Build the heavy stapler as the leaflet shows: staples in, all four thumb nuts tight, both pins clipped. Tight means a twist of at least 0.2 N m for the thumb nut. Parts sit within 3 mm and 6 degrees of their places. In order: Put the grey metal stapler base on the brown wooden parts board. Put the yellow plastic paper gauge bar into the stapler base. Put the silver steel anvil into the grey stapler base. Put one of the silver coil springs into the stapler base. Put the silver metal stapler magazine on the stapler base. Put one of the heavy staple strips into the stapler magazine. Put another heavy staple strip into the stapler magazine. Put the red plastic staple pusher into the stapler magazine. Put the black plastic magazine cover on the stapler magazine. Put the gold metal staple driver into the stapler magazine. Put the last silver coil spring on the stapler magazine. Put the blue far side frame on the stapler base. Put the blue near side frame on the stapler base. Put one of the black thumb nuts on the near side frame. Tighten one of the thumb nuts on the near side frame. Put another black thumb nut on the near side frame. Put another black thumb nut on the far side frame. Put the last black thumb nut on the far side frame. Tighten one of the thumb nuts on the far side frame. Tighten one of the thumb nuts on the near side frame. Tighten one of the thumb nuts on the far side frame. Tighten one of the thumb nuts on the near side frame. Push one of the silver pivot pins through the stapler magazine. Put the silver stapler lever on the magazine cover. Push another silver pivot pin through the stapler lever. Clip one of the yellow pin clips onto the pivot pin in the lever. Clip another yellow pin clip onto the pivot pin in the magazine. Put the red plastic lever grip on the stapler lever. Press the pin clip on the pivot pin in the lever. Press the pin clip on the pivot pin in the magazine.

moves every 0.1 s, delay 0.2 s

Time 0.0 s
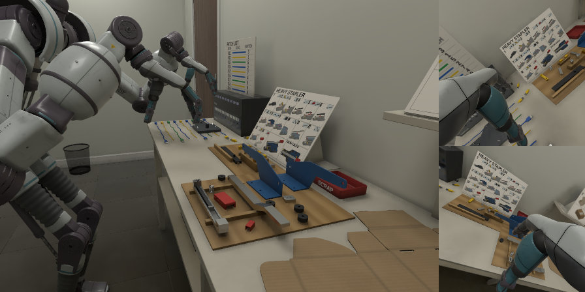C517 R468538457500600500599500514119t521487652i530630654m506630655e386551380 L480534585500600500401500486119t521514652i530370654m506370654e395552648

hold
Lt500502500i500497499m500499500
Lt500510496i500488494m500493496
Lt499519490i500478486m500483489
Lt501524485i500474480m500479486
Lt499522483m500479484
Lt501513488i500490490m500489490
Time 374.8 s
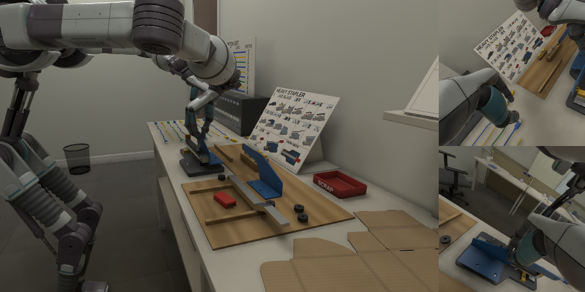C517 R485565507498600493407496463000t522548653i530566654m507566655e468478430 L484555578500600500401500513013t522465653i523418655m508446593e398478678

R500500500
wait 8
R500500500
hold
R500501500
R500502500
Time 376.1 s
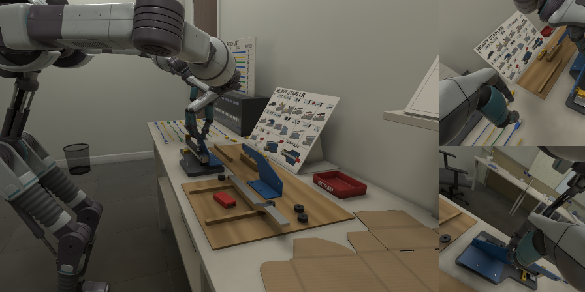C517 R485566507498600493407496463000t522548653i530566654m507566655e468479430 L484555578500600500401500513013t522465653i523418655m508446593e398478678

R500503500
R500503499
R500503500
R500503500
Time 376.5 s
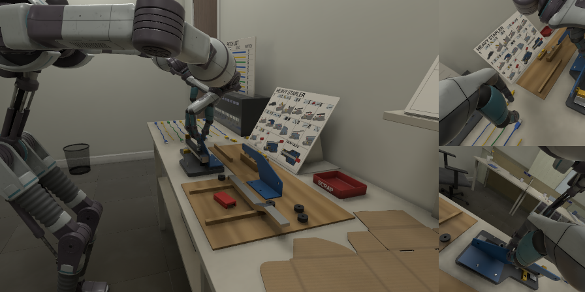C517 R485567507498600493407496463000t522548653i530566654m507566655e468480430 L484555578500600500401500513013t522465653i523418655m508446593e398478678

R500502501
R500502500
R500502500
hold
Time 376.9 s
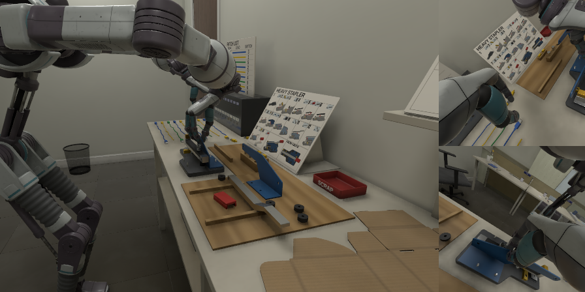C517 R485568507498600493407496463000t522548653i530566654m507566655e468481430 L484555578500600500401500513013t522465653i523418655m508446593e398478678

hold
R500501500
hold
hold
hold
Ri500489496
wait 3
Rt501515495i499491497m500495498
Rt500506498i499497499m500498499
Rt500499500i500501500m500501500
hold
Rt500499500i501501500m500501500
Ri500501500m500501500
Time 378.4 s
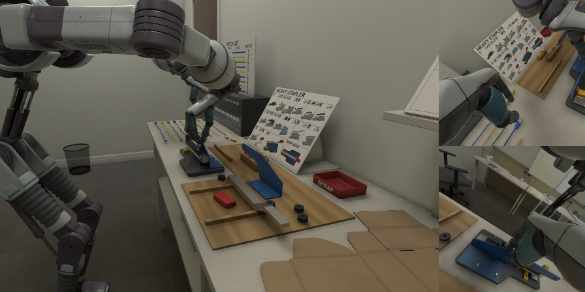C517 R485568507498600493407496463000t522547653i530567655m506567655e468481430 L484555578500600500401500513013t522465653i523418655m508446593e398478678

Rt500498500i500503500m500503500
Rt500493500i500508500m500508500
Rt499492500m500508500
Rt499495500i499505500
hold
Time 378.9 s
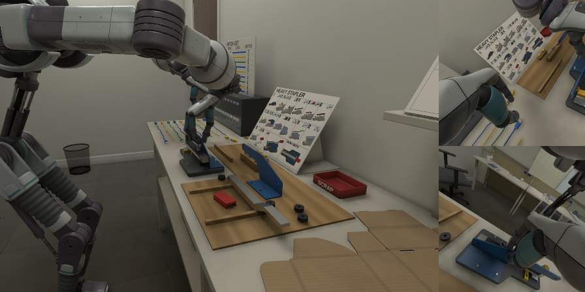C517 R485569507498600493407496463010t522543653i531573655m506572655e468481430 L484555578500600500401500513013t522465653i523418655m508446593e398478678

hold
Rm499500500
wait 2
R500498500t500498500i500503500m500503500
R500495500
R500490500t500498500
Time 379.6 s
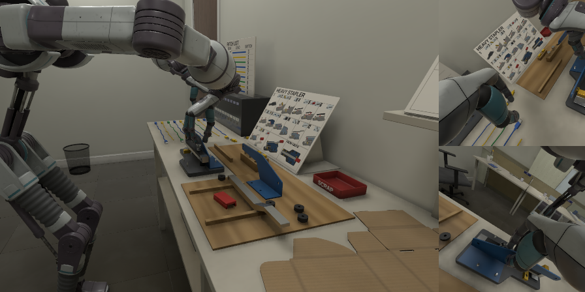C517 R485569507498600493407496463017t521539653i530576655m505576655e468481430 L484555578500600500401500513013t522465653i523418655m508446593e398478678

R500485500e500491498
R502482498501503500500
R504481497501506500500
R507484494502512500500e495492486
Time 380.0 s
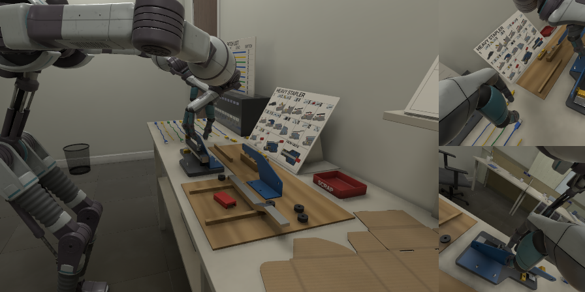C517 R485564507498600493407496463021t521537653i530579655m506579655e468479430 L484555578500600500401500513013t522465653i523418655m508446593e398479678

R510487492502517499500
R512489490502520499500
R512489490503520499500
R511489491503520499500e490496477
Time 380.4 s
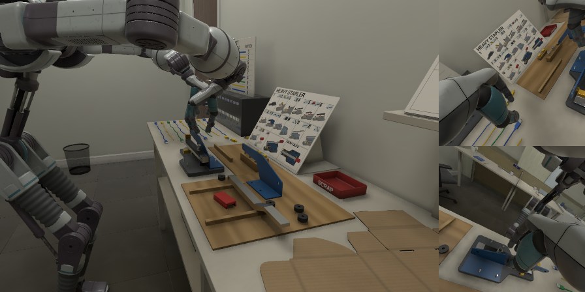C517 R489558504499600495402498481022t521537653i530579655m506579655e466476425 L484555578500600500401500513013t522465653i523418655m508446593e398479678

R510489491503519499500
R511491491502519499500
R511495490502520499500
R513498489501520500500e490500482
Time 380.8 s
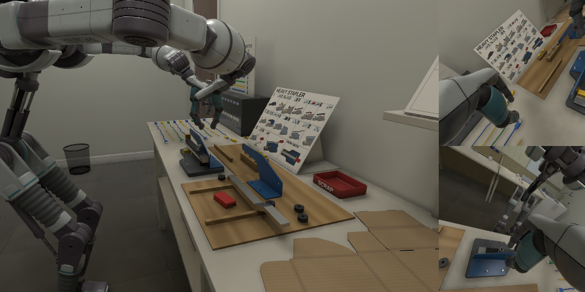C517 R493553501499600499400499508022t521537653i530579655m506579655e462475416 L484555578500600500401500513013t522465653i523418655m508446593e398479678

R512499489500520500500
R512500490500520500500
R511502490500520500500
R512501489501520500500e489500482
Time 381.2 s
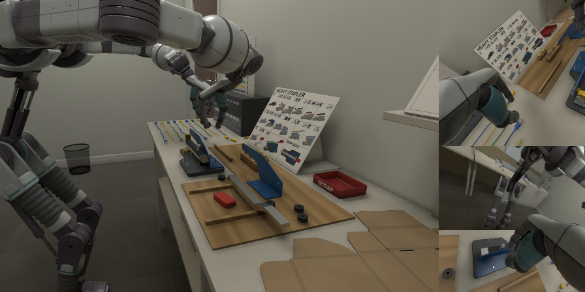C517 R498552497500600500407500536022t521537653i530579655m506579655e458475409 L484555578500600500401500513013t522465653i523418655m508446593e397478678

R512500488501520499500
R512499488500520499500
R512499489500519500500
R512499490501519500500e489499484
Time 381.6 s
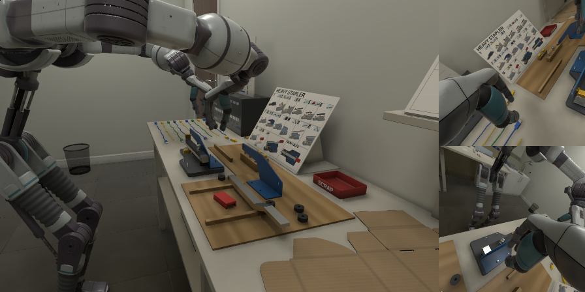C517 R503553492500600500421500561022t521537653i530579655m506579655e454475402 L484555578500600500401500513013t522465653i523418655m508446593e398478678

R512500489501520500500
R511499489500520499500
R512499489500520499500
R512499489500520499500e488497485
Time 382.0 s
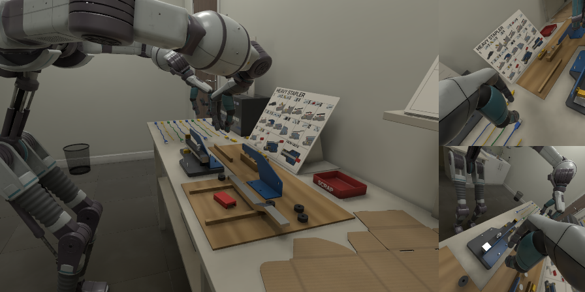C517 R507552488499600500441499581022t521537653i530579655m506579655e449475396 L484555578500600500401500513013t522465653i523418655m508446593e398478678

R512500489501520500500
R512500489501520500500
R512501489500520500500
R512500489500519499500e488495487
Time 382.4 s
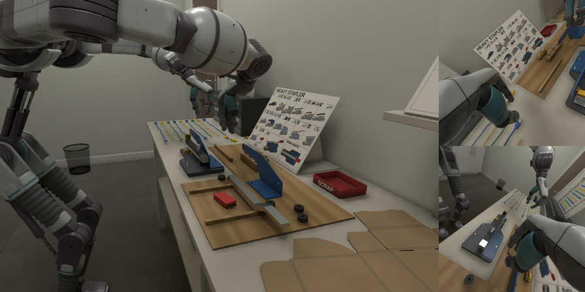C517 R512552483499600500466500594022t521537653i530579655m506579655e444475390 L484555578500600500401500513013t522465653i523418655m508446593e397478678

R512499489500519499500
R512499489500520499500
R511499490500520500500
R511499489501520500500
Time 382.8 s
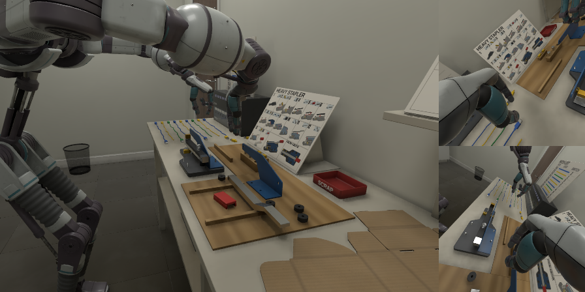C517 R517552479499600500493500600022t521537653i530579655m506579655e440473385 L484555578500600500401500513013t522465653i523418655m508446593e398478678

R511500490501520499500e489493490
R512500489500520499500
R512498490500520499500
R511501490500520500500
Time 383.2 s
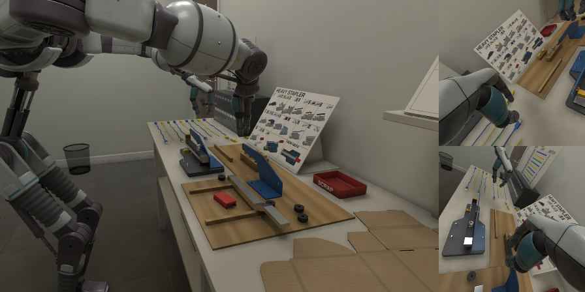C517 R522552474499600500522500598022t521537653i530579655m506579655e435472380 L484555578500600500401500513013t522465653i523418655m508446593e397478678

R512500489500520499500
R512500489500519499500e494490496
R511501490500519500500 Le500501500
R511504491501519501500e498491498
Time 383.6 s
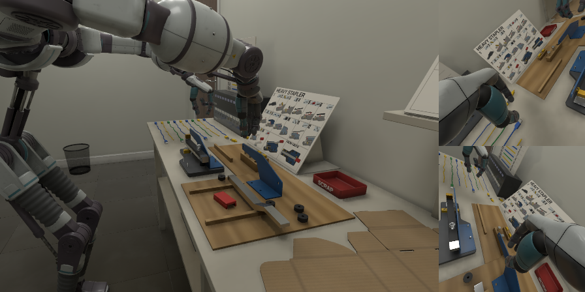C517 R527552470499600501548500588022t521537653i530579655m506579655e432469378 L484555578500600500401500513013t522465653i523418655m508446593e397478678

R509511490503519503500 Le501504501
R511509491504519502500e498497499
R513507492504519502500
R509518490504519504500
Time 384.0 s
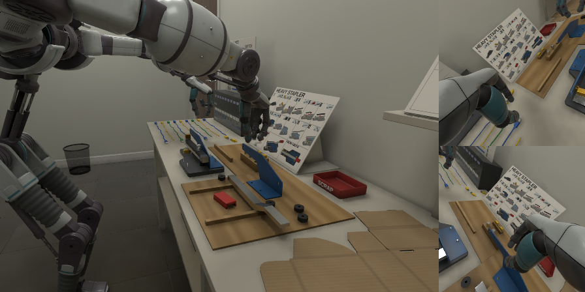C517 R531554466497600504570499572022t521537653i530579655m506579655e431467377 L484555578500600500401500512013t522465653i523418655m508446593e398480679

R510517490504519504500
R510512492504518503500
R509511493504517503500
R506509494503513502500e500507499
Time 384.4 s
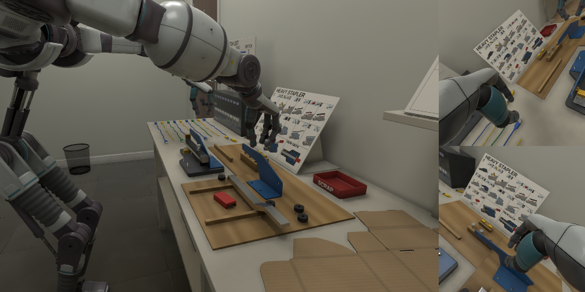C517 R535559463494599511586499550022t521537653i530579655m506579655e431466377 L484555578500600500401500513013t522465653i523418655m508446593e398477678

R504505497502509501500
R502503498
hold
hold
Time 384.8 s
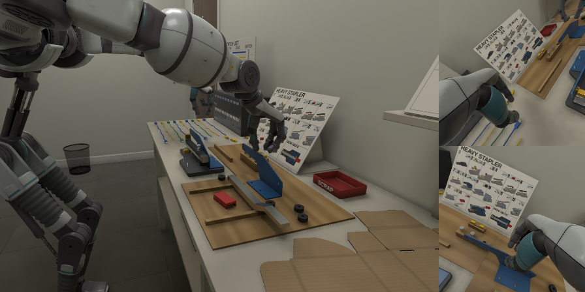C517 R538562461493598517594500535022t521537653i530579655m506579655e432469377 L484555578500600500401500513013t522465653i523418655m508446593e398478678

hold
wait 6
R500502500
R500503500
R500506501
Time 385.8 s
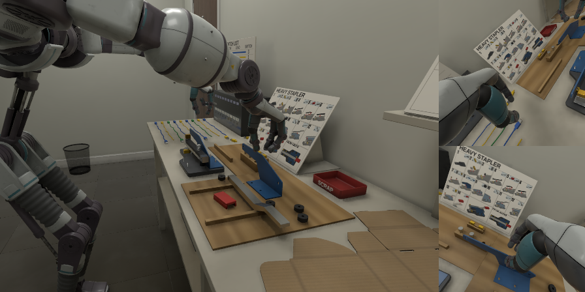C517 R538562461494598516594500535022t521537653i530579655m506579655e432468377 L484555578500600500401500513013t522465653i523418655m508446593e398478678

R500508501
R501511502
R501512501
R501511501
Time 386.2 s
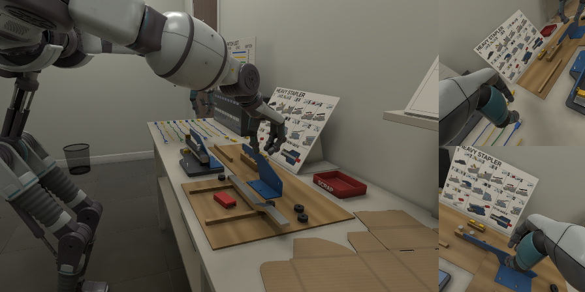C517 R538564461494598516594500535022t521537653i530579655m506579655e432469378 L484555578500600500401500513013t522465653i523418655m508446593e398478678

R501509500
R501507500
R500507500
R499506500
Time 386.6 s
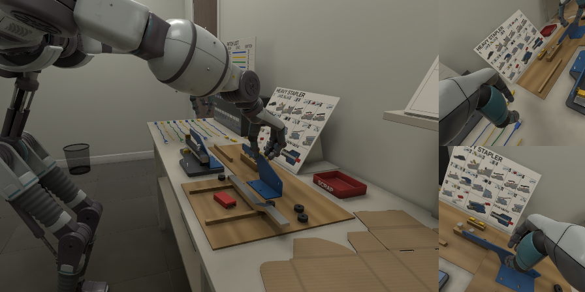C517 R538569462494598516594500535022t521537653i530579655m506579655e434471379 L484555578500600500401500513013t522465653i523418655m508446593e398478678

R499504500
hold
hold
hold
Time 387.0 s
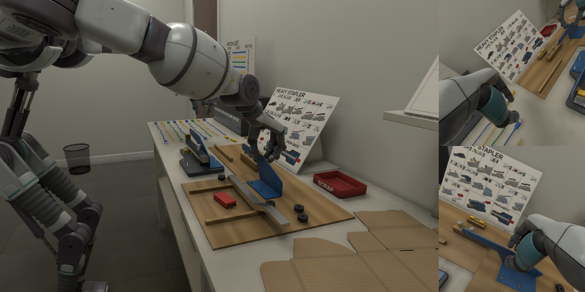C517 R538571462494598516594500535022t521537653i530579655m506579655e434472379 L484555578500600500401500513013t522465653i523418655m508446593e398478678

Rt500504500i500495500m500496500
Rt500506500i500494500m500494500
Ri500494500
Rt500505500i500493500m500494500
Rt500504500i500493500m500494500
Rt500504500i500493500m500494500
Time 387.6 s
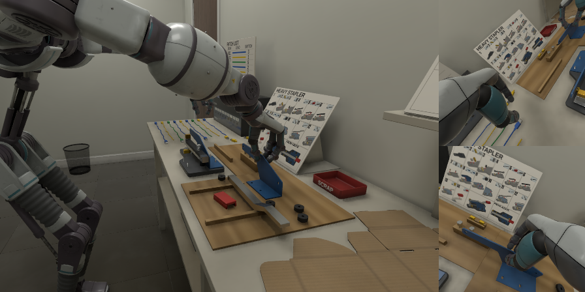C517 R538571462494598516594500535012t521542653i530574655m506574655e434472379 L484555578500600500401500513013t522465653i523418655m508446593e398478678

Rt500505500i500494499m500494499
Rt500505500i500498499m500495499
Rt500503499i500495498m500498499
Rt501510496i500491497m500497498
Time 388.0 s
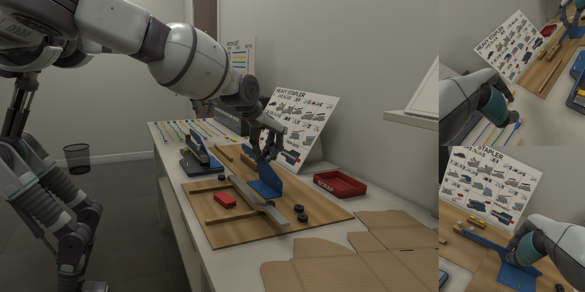C517 R538571462494598516594500535001t521546654i530567655m506568655e434472379 L484555578500600500401500513013t522465653i523418655m508446593e398478678

Rt502517493i499487495m501495497
Rt502519493i499487495m501494497
Ri499487495
hold
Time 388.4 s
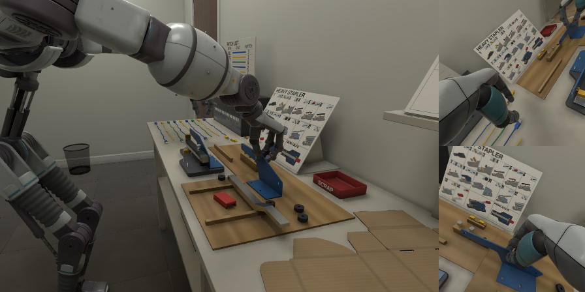C517 R538571462494598516594500535000t521547653i530565655m506566654e434472379 L484555578500600500401500513013t522465653i523418655m508446593e398478678

R500499500
R500497500
R500495500
R500492500
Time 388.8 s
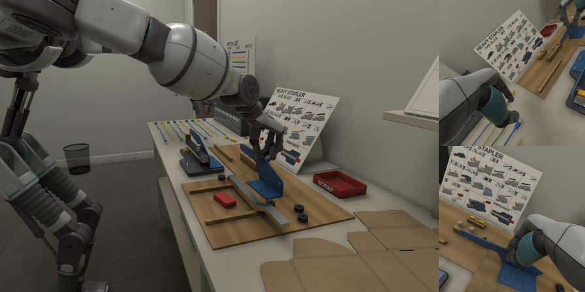C517 R538571462494598516594500535000t521547653i529564655m506566654e434472379 L484555578500600500401500513013t522465653i523418655m508446593e398478678

R500491500
R500490500
R500490500
R500490500
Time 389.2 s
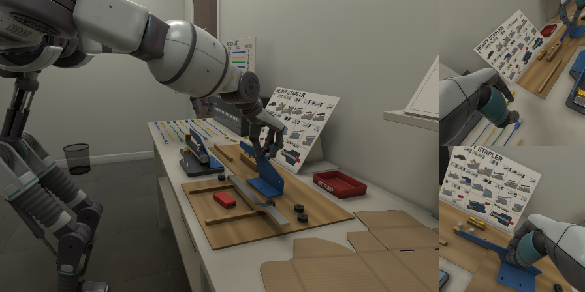C517 R538568462494598516594500535000t521547653i529564655m506566654e433471378 L484555578500600500401500513013t522465653i523418655m508446593e398478678

R500491500
R500492500
R500494500
hold
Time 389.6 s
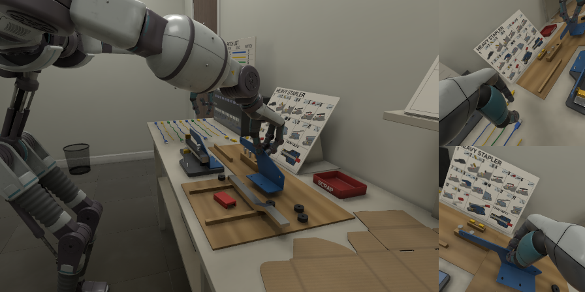C517 R538565462494598517594500535000t521547653i529564655m506566654e432471378 L484555578500600500401500513013t522465653i523418655m508446593e398478678

hold
hold
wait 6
R498494501
R496488501t503519493
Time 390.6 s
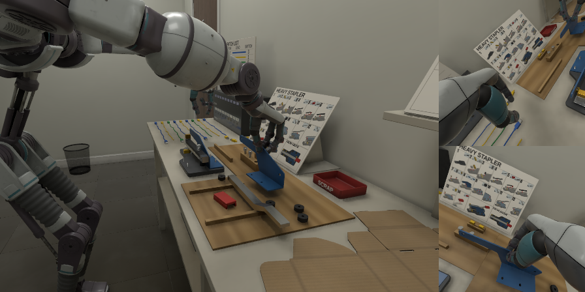C517 R538563462494598517594500535000t521547653i529564655m506566654e432470377 L484555578500600500401500513013t522465653i523418655m508446593e398478678

R493477501e493490495
R489470501
R488463502
R486465502
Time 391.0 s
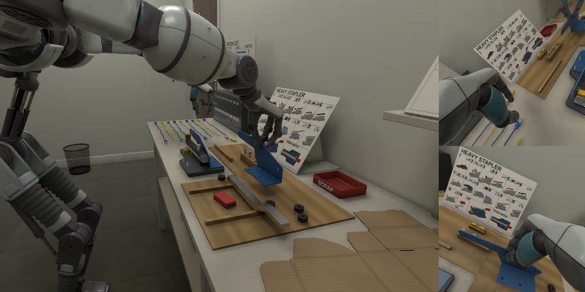C517 R536557462494598517594500535000t521547653i529564655m506566654e430469376 L484555578500600500401500513013t522465653i523418655m508446593e398478678

R484467506e488488492
R480473510
R473483516499501500500
R469492519
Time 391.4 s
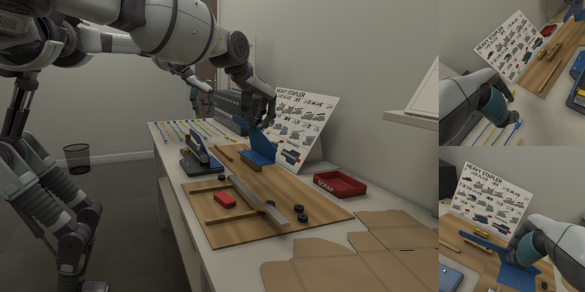C517 R530544464494598517594500535000t521547653i529564655m506566654e425464372 L484555578500600500401500513013t522465653i523418655m508446593e398477678

R467497522
R467498522
R467499522499501501500e497497498
R467500521 Le500504501
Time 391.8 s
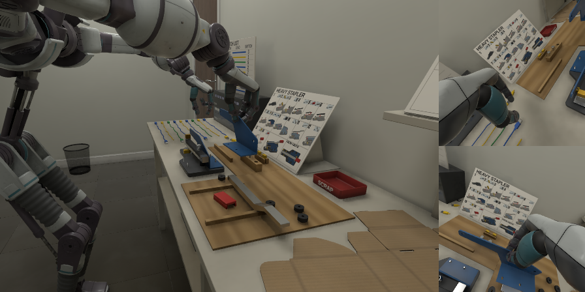C517 R518540472495599516594500534000t521547653i529564655m506566654e421463370 L484555578500600500401500513013t522465653i523418655m508446593e398477678

R468500521499501500500e499498499
R467502520
R469497522500501500500
R467501521
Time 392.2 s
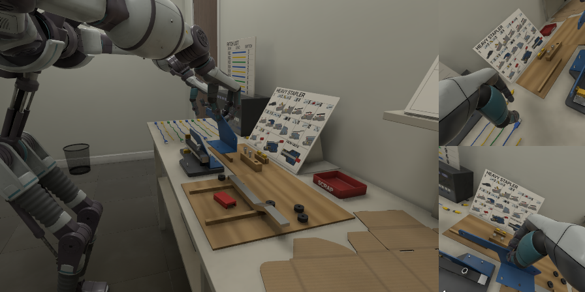C517 R505541480495599515595500532000t521547653i529564655m506566654e420464369 L484555578500600500401500512013t522465653i523418655m508446593e398479678

R469499521499501500500e504497503
R469499520 Le500501500
R469498521e507495506
R467504521499501501500 Le500507501
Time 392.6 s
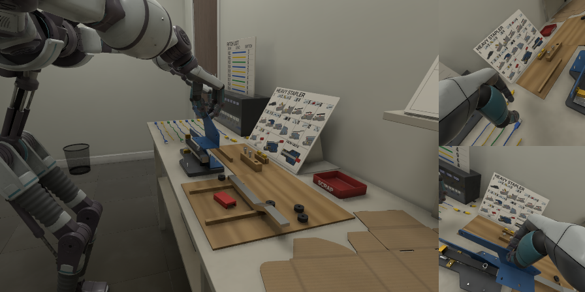C517 R492540489496599514595500531000t521547653i529564655m506566654e421463370 L484555578500600500401500513013t522465653i523418655m508446593e398478678

R472499524e514491511
R473516522
R486518521
R494529517
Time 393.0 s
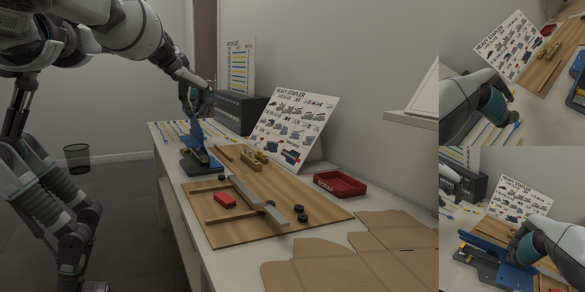C517 R479542498496599514595500530000t521547653i529564655m506566654e425463373 L484556578499600500401499513013t522465653i523418655m508446593e398479678

R498532512e518511514
R500525507
R501518503
R500517501
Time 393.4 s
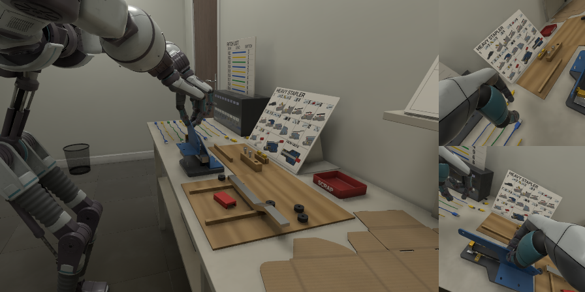C517 R477552505495599514595500530000t521547653i529564655m506566654e433466379 L484555578500600500401500513013t522465653i523418655m508446593e397478678

R500513501
R500512501t504519493i500489496e504504503
R501509501
R501505501
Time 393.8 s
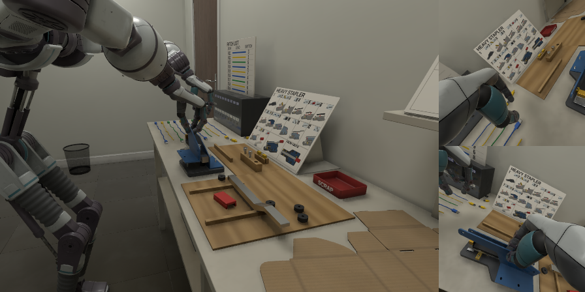C517 R477559505495599514595500530000t521547653i530564655m506566654e435469380 L484555578500600500401500513013t522465653i523418655m508446593e398478678

hold
hold
hold
hold
